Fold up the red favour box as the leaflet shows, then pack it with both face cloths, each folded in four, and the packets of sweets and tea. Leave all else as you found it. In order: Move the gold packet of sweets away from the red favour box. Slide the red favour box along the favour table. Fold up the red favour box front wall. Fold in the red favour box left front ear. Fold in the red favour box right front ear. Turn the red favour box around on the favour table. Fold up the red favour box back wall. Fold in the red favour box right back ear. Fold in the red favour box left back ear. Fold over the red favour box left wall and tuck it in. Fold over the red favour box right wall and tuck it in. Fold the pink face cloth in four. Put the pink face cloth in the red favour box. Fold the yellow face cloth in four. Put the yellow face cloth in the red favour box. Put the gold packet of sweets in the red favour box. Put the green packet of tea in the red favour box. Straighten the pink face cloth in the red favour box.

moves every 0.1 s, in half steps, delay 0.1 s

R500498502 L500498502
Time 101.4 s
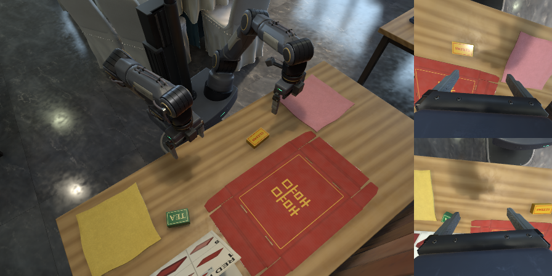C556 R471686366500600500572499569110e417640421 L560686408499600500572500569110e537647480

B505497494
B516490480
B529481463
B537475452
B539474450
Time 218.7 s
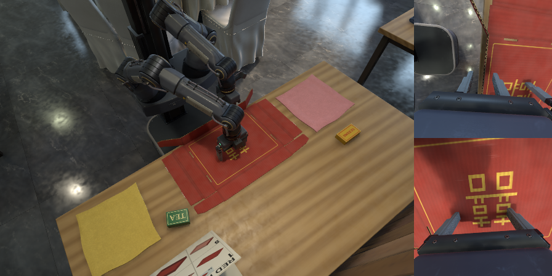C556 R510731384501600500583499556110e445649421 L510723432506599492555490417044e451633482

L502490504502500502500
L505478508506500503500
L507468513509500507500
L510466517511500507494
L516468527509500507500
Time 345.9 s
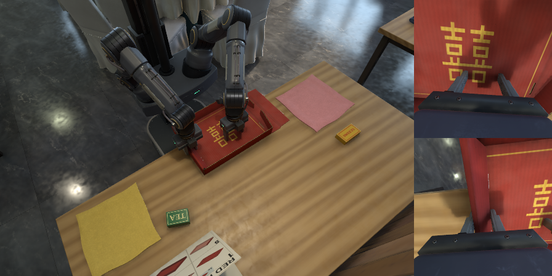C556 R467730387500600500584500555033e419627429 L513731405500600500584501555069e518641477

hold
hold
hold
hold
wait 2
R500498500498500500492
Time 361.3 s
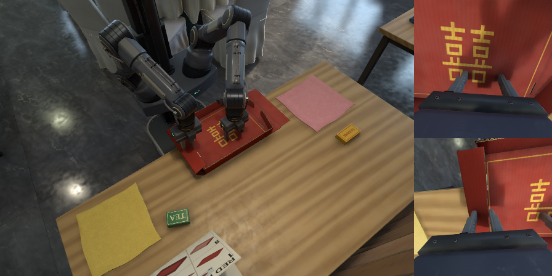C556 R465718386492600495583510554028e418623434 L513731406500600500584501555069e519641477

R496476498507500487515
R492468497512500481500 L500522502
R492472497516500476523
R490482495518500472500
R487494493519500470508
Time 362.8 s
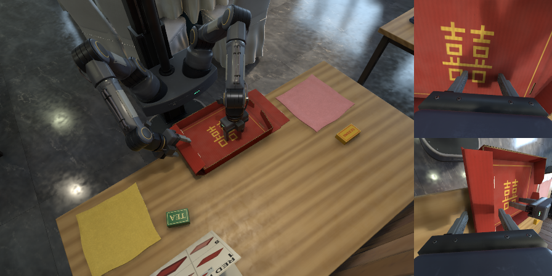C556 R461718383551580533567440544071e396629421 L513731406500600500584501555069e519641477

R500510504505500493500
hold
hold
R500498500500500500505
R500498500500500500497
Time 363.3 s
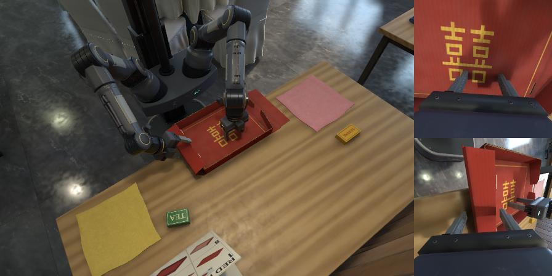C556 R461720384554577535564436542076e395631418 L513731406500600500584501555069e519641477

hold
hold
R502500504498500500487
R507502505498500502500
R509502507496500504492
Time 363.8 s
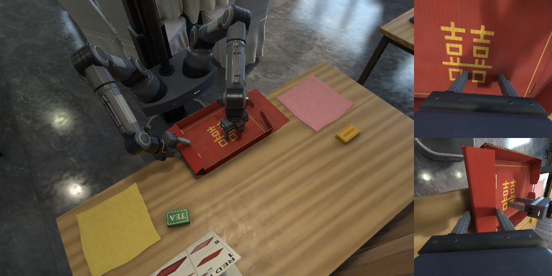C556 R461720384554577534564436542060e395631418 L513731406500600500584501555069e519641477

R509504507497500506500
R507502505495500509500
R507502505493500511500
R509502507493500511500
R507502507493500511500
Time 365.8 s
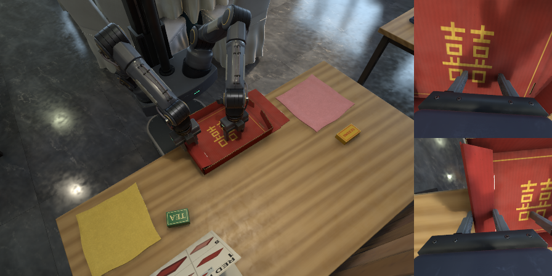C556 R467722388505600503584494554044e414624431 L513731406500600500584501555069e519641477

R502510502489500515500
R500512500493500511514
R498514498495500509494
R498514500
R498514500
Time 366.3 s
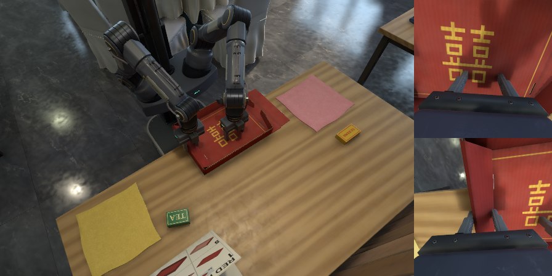C556 R467725388493600495584508554041e421624434 L513731406500600500584501555069e519641477

R496514498500500500500
R496514500500500500494
R496512500
R496508502
hold
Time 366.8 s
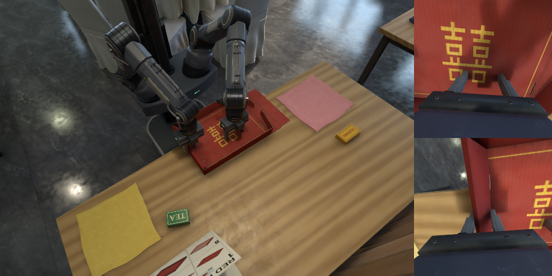C556 R466727387493600495583509554032e422625433 L513731406500600500584501555069e519641477

R500498500
hold
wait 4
R500500504
R503502506
hold
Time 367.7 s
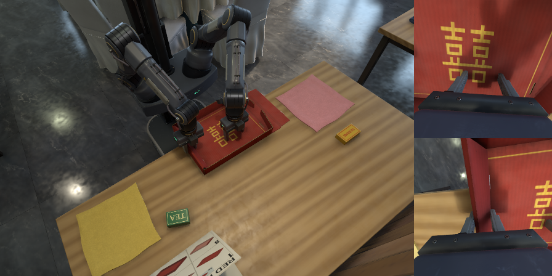C556 R466727387493600495584508554032e422625433 L513731406500600500584501555069e518641477

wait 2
R500502504500500500494
R498504504500500500490
R496506502
R494508501500500500490
R494506499
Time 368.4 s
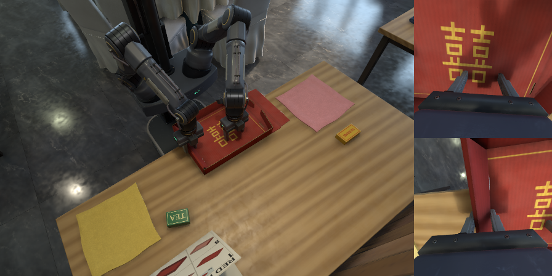C556 R466728387493600495584509554028e422625433 L513731406500600500584501555069e519641477

R498506502500500500487
R496504500
R496504500500500502490
R496504500
R496506500500500502490
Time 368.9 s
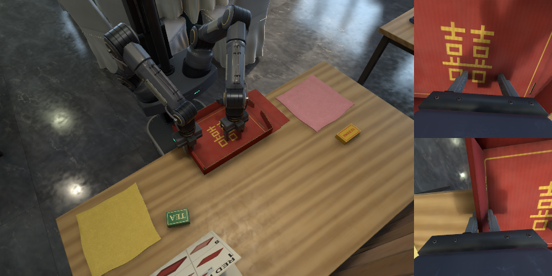C556 R465728386495600496584506554016e421625432 L513731405500600500584501555069e518641477

R498508500498500504494
hold
R498510500
R500510500
R502512500
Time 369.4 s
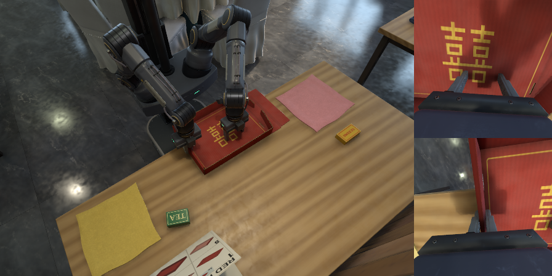C556 R464729386495600496584506554011e421625432 L513731405500600499584501555069e519641477

R502514500
hold
hold
hold
hold
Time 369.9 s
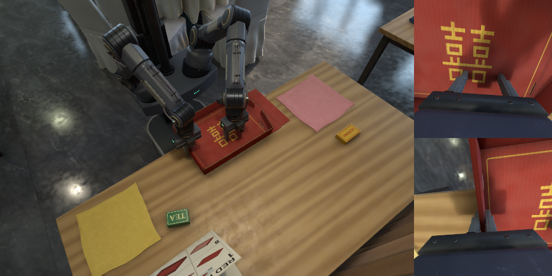C556 R464729386495600496584506554010e420625431 L513731405500600499584501555069e519641477

hold
hold
hold
R500518498
R500524498
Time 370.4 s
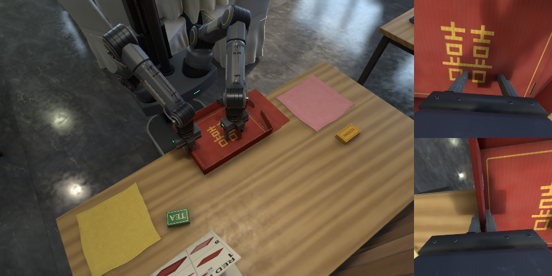C556 R464729386495600496584506554010e420625431 L513731405500600499584501555069e519642477

R500530498
R500530498
R498530498 L498524502
R498530498
R498530500
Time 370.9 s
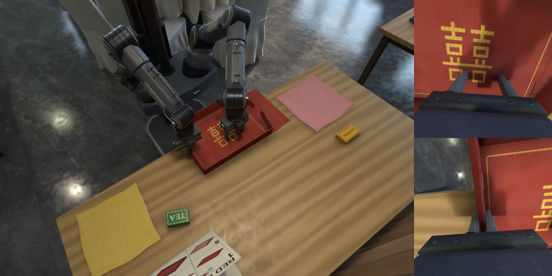C556 R464731385497600496584505554011e421626430 L513731405500600499584501555069e519642477

R498532500
R496536500
hold
R496536500 L498524502502500502500
R496538498497500508500
hold
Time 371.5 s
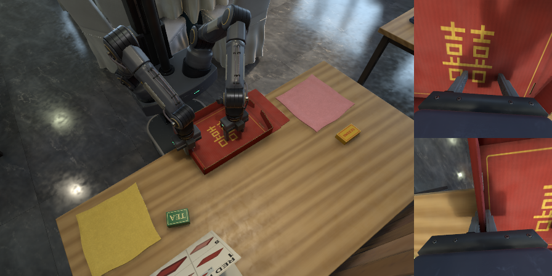C556 R464731385497600496584504554010e421626430 L513731405500600499584501555069e519642477

hold
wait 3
R498526500499500506500
R498516502498500504511
R498508502500500502500
R498502502502500500500
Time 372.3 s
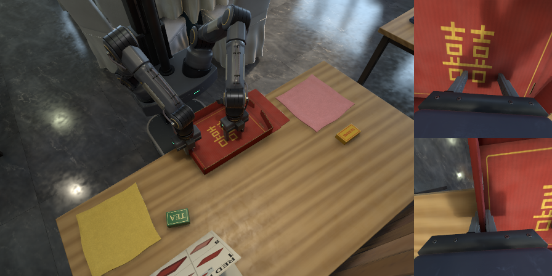C556 R464731385498600497584503554010e420626430 L513731405500600500584501555069e519642477

R498496500504500498500
R500490502504500498500 L498522504
R498488500
R498490502
hold
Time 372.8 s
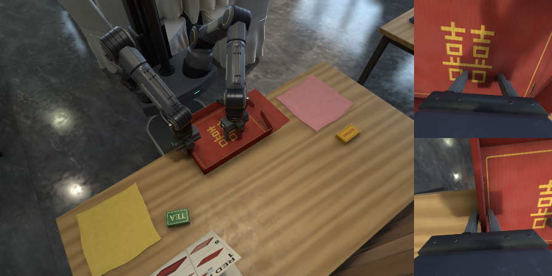C556 R464730386501600500584499555021e418626430 L513731405499600500584501555069e519641477

hold
hold
R500474500
R500448500
R500436500
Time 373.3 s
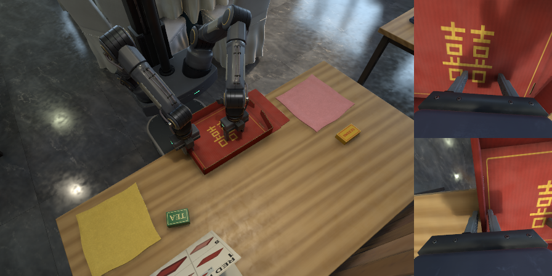C556 R464727386500600500584500554021e417625430 L513731405500600500584501555069e519641477

R500444502
R502460502
R500478502500500500478 L498524502
R500490502
hold
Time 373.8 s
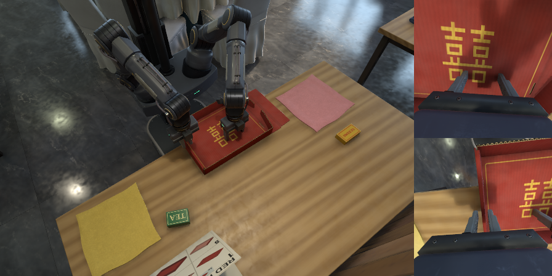C556 R464715386500600500584500554021e413622434 L513731405500600500584501555069e519641477

R502504502
R500508502
hold
hold
R500500500 L498522504
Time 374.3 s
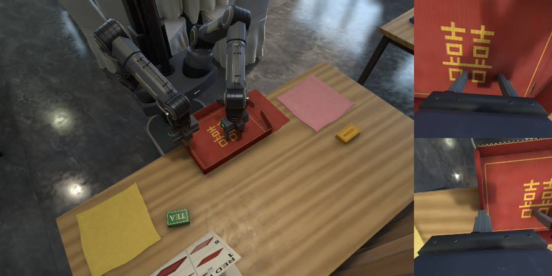C556 R465716386500600500584500554000e414622434 L513731405499600500584501555069e519642477

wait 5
R500504500
R500510500
R498514502
R498516502
R500516502
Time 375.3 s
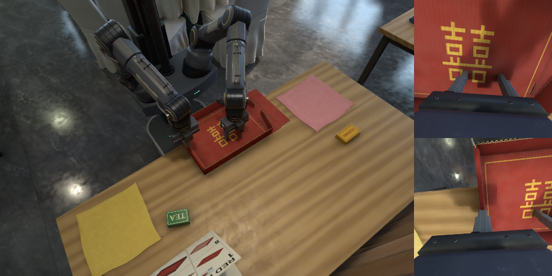C556 R465718386500600500584500554000e414623433 L513731405500600500584501555069e519641477

R500520500
R500526500
R498528500 L498524502
R498532500500500500500
hold
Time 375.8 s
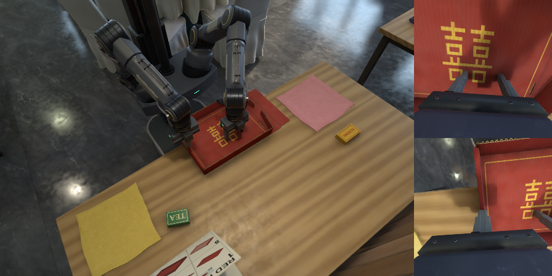C556 R465718386501600500584500554000e414623433 L513731405500600499584501555069e518642477

R498534500
hold
hold
hold
hold
hold
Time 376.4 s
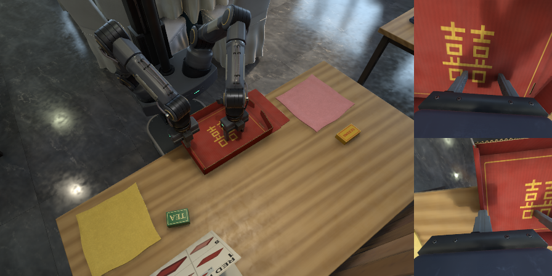C556 R465718386501600499584499555000e414623433 L513731405500600499584501555069e518642477

hold
R498526500 L500508504
R498518502 L501490506502500502496
R498504502 L507466511
R500492502500500500514 L514440517500502500493
R510482505500500500508 L523426530
R519474510500500500520 L530424541498500500493
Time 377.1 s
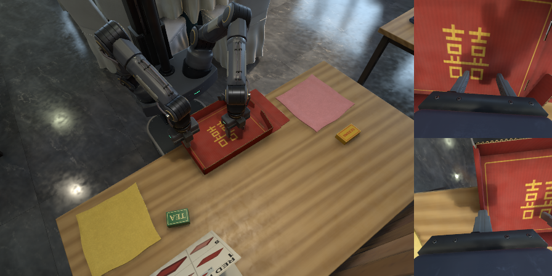C556 R465718386500600500584500554000e414623434 L515726407499600501584500554063e519639480

R529480513 L533438555498500502500
R537488513498500500526 L532458563496500504493
R543500514 L533478573495500509500
R545508514500500498519 L535488581493500511493
R548514516 L537496581493500513500
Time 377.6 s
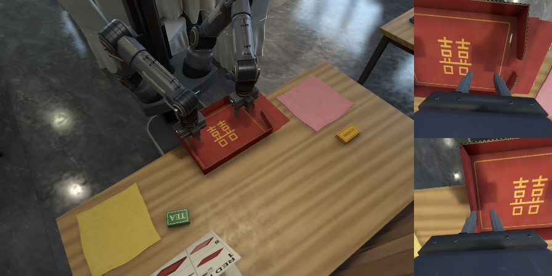C556 R473714388500600500584500555032e418623434 L523712421496600497584504554049e522629497

R549514514500500500512 L539496579493500513493
R550512516 L537498579493500513500
R552510515500500500512 L536498585493500513493
R550510516 L536502583491500513500
R545512514 L537506577491500515493
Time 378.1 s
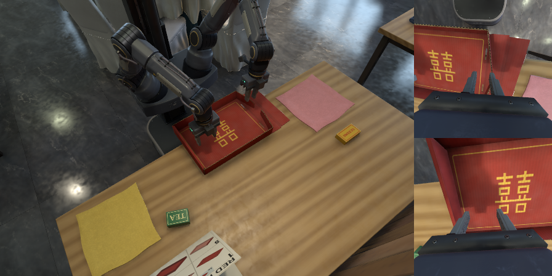C556 R486717392500600500584500554068e427627434 L533711441485598491583517553028e525624518

R535516513 L539520573490500519500
R527522510 L541532571486500521493
R521526508 L544540570484500524500
R517524509500500498505 L546540568484500524495
R517524507 L546540568486500523500
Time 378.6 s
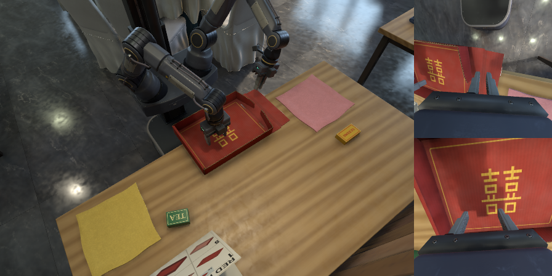C556 R495722395500600500584500554068e435631433 L543717460469593480578537550014e527624531

R515524507 L542536562486500521497
R512520505 L535528551487500517500e538530521
R509514505 L526520540491500513500
R502508504500500500497 L512510521
hold
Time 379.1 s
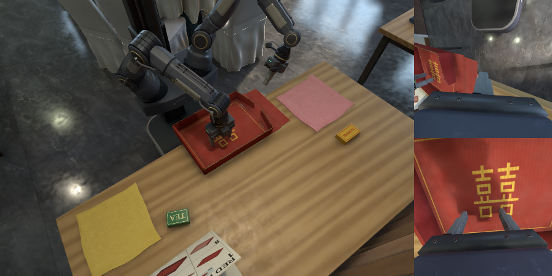C556 R499727396501600500584499554073e439633433 L554725474453583470570556545000e536630537

L498498500500500500500
R498498500
hold
hold
hold
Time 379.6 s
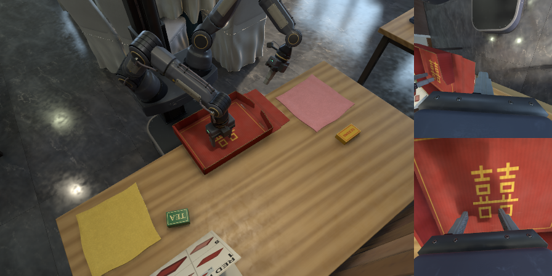C556 R499727396501600500584499554070e439634433 L555725475452583470569556545000e536631537

hold
hold
R496498498 L496498500
hold
R496498500
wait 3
R498504500
R498510500
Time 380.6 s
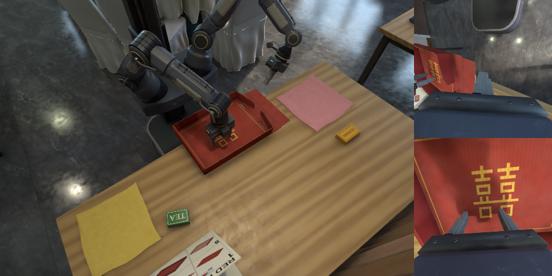C556 R499727396501600500584499554070e439633433 L554725475453583470569556545000e536631537

R496514500
R496514500
R498514500
R498514500
R498514500
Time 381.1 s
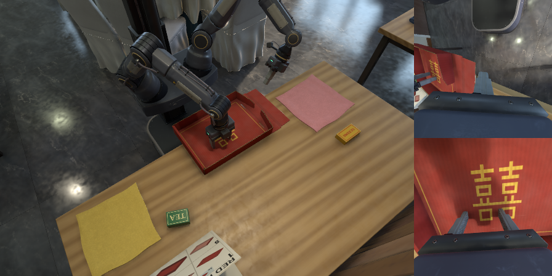C556 R499731396500600500584499554070e440635432 L554725475453583470569556545000e536631537

R496516500
R496520500
R496522500
hold
R496524500
hold
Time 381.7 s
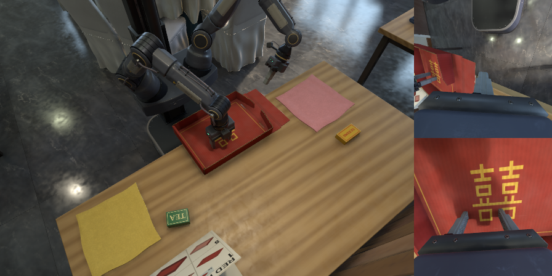C556 R499731396501600500584499554070e440635432 L554726475453583469569556545000e536631537

L498498498
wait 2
L498500498
L496504496
L491508495
L491508495
L491506495
L491506493
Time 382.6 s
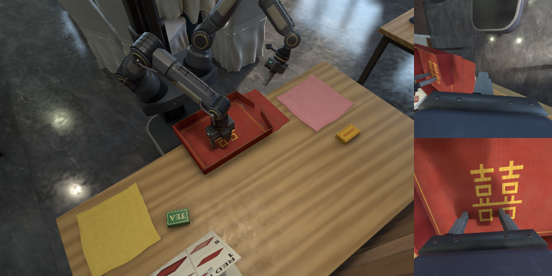C556 R499731396501600500584499554070e440635432 L553727474452583470569556545000e537631536

L491508493
L491508493
L493508495
L494508497
L494510497
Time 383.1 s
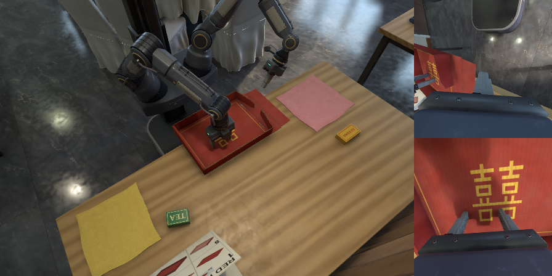C556 R499731396501600500584499554070e440635432 L552729473453583469569556545000e538632535

L492510497
L491508495
L493508495
L494508497
L494510497
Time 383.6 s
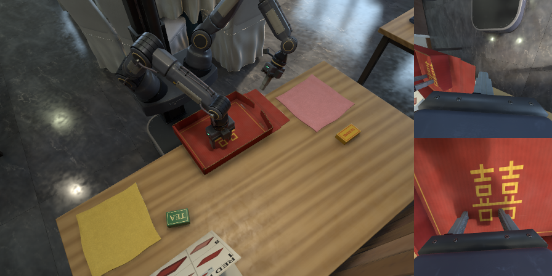C556 R499731396501600500584499554070e440635432 L550732472453583469569556545000e539633535

L492508497
L491508495
L492508497
L492510497
L492510497
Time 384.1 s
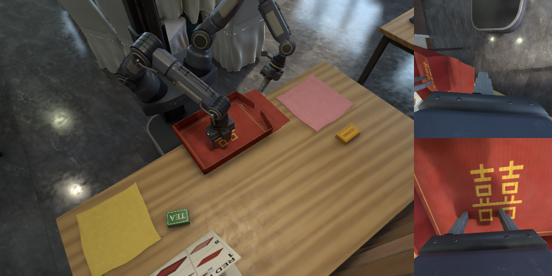C556 R499731396501600500584499554070e440635432 L549734471453583469569556545000e540634534

L493508495
L494506497
hold
hold
hold
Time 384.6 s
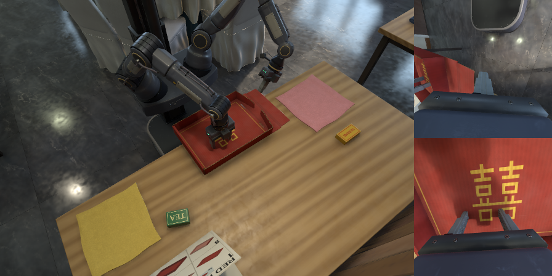C556 R499731396501600500584499554070e440635432 L547736471453583469569556545000e540634534

L498500498
L496500496
L491500495
L491496495
L491490495
L494488497
L494486497
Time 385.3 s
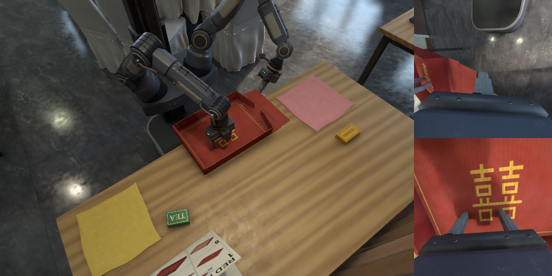C556 R499731396501600500584499554070e440635432 L546736470453583470569556545000e540634533

L496486498
L496486498
L494488499
L494488497
L494488497
